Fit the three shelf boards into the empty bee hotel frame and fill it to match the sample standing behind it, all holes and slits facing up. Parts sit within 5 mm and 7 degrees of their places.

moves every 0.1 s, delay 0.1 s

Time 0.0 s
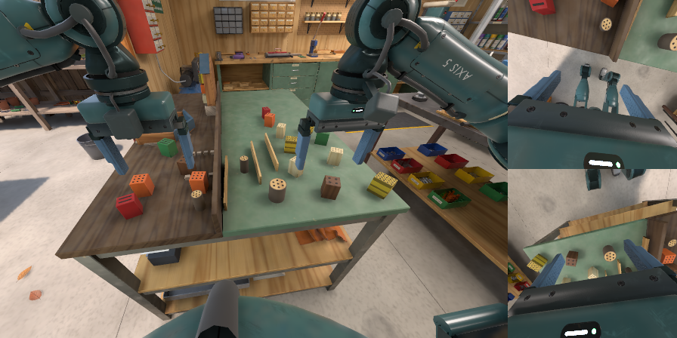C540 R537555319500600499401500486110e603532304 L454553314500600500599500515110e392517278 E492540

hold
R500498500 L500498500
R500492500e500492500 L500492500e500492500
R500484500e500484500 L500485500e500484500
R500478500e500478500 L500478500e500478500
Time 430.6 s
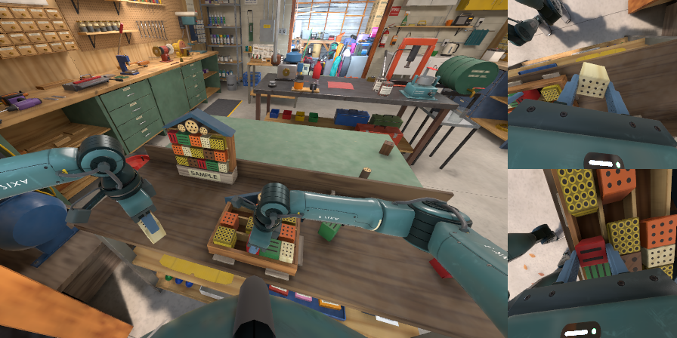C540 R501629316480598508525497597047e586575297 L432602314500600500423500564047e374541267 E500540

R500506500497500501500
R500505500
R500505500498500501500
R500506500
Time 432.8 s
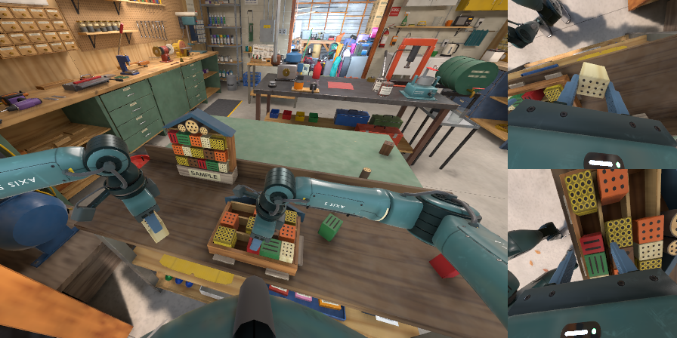C540 R504618317479598503521502598064e589570299 L437602316500600500429500571047e377541272 E500540

R533496509501485497500 L532502511500518500500
R538500510501482496500 L533502511500519500500
R540500511501481496500 L533502511501518500500
R542500512501481496500 L533502511501518500500
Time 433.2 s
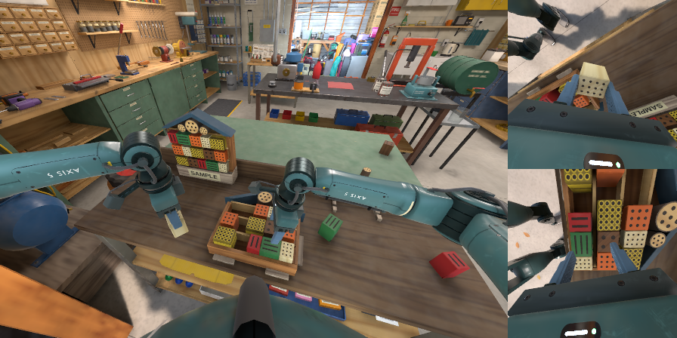C540 R519617321484599500497500600064e598565295 L450603321500600500450500587047e385543284 E500540

R541500511502482496500 L532502511500518500500
R541500511502482496500 L532502511500518500500
R541500511501481496500 L532502511500518500500
R541500512501481495500 L532502511500519500500
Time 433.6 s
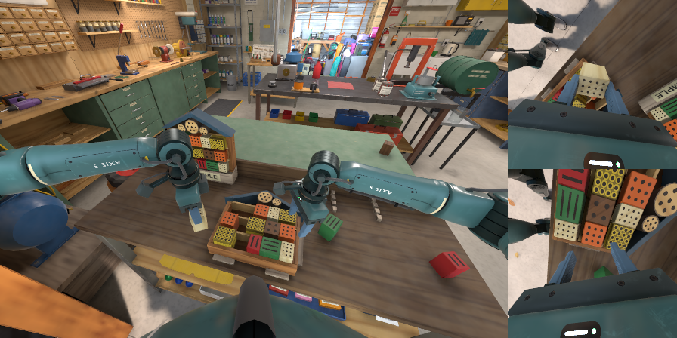C540 R536617326489599499471498596064e608561290 L463604326500600500475500597047e396544294 E500540

R541500512501481495500 L532502511500518500500e528499519
R541499512501481496500 L532502511501518500500e530499518
R540499511501482496500 L532502511501518499500e529498516
R537501510502482496500 L531502510500518499500e528500514
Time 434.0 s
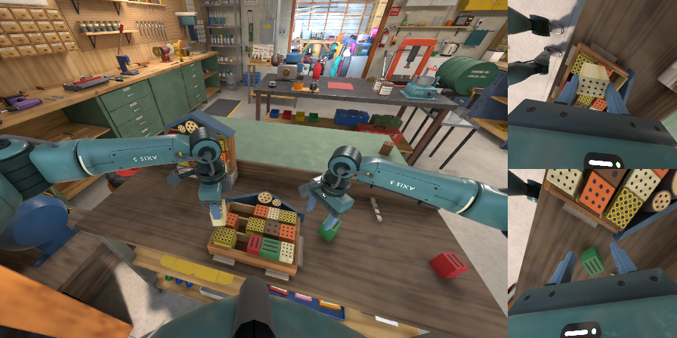C540 R553617331495600498446499584064e614557285 L477606330500600500502500600047e409544302 E500540

R533502509502483496500e510493491 L529502510500517500500e528502512
R526507508501487497500e507494493 L524505508500514500500
R520514506500492498500 L518510506500511500500
R512522504500496499500 L510517504500506500500
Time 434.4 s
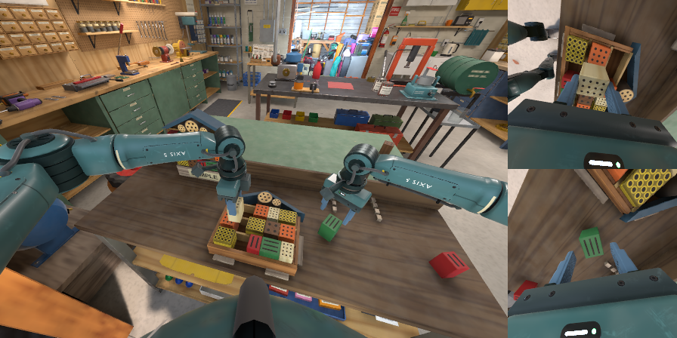C540 R565620334500600500431500572064e617556281 L487608334500600500523500597047e419545306 E500540

R506525502 L505521503
R501517500 L502515501
R500506500
hold
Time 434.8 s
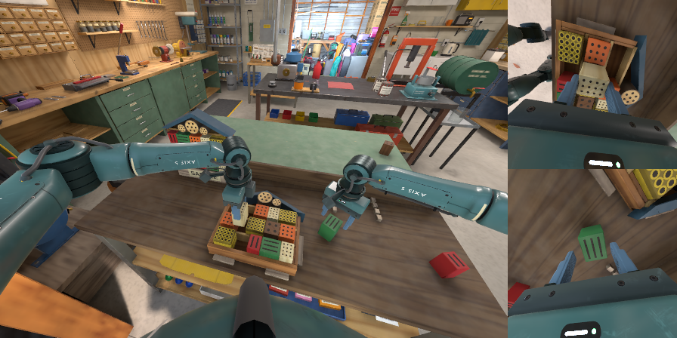C540 R566627335500600500430500571064e617558281 L489614335500600500525500597047e421548307 E500540

R500500500
hold
L501502500499500500500
L502504501498500500500
L502505501498500500500
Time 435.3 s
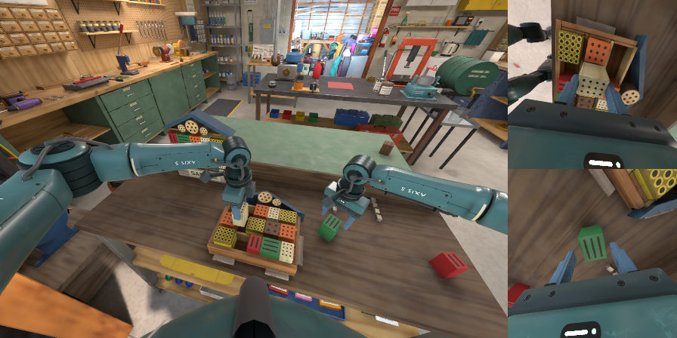C540 R567627335500600500430500571064e617558281 L489615335500600499525501597047e421549307 E500540

L501505500498500500500
L501506500498501500500
L500506500498500500500
L500506501
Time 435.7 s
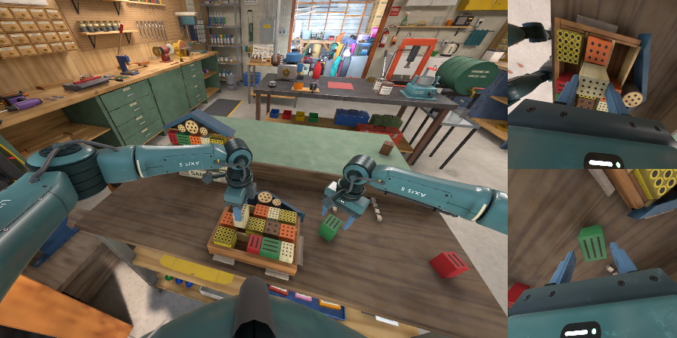C540 R566627335500600500430500571064e617558281 L489617335500600496525504597047e423550307 E500540

L500506501499500501500
L500505501
L500505500499500500500
L501505500499500500500
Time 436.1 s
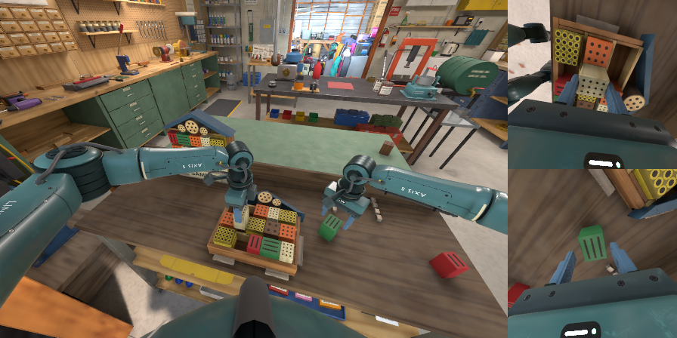C540 R566627335500600500430500571064e617558281 L489619335499600494525506597047e423551307 E500540

L501506500499500500500
L500506500
L500505501
L501503503
